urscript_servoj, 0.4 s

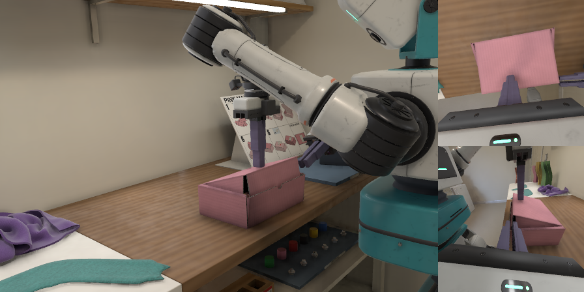R joints 16 35 2 110 111 -92 -42, 386 -136 108, -4 95 -30, 97 -3 -22, 7. L joints 122 13 -108 91 122 -82 68, 427 21 136, -1 1 -100, -3 -100 -1, 0. Torso joints 307. Base. Camera -168 806 380, 67 -72 -20, -74 -67 -4
servoj([0.2810, 0.6134, 0.0413, 1.9192, 1.9343, -1.6082, -0.7368]) # right
rq_move(240) # right
servoj([2.1348, 0.2320, -1.8852, 1.5866, 2.1280, -1.4254, 1.1888]) # left
rq_move(255) # left
set_torso([0.307])
set_base([0.000, 0.000, 0.0000])

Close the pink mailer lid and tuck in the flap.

rq_move(238) # right
servoj([2.1204, 0.2338, -1.8935, 1.6132, 2.1103, -1.3989, 1.2088]) # left
rq_move(254) # left
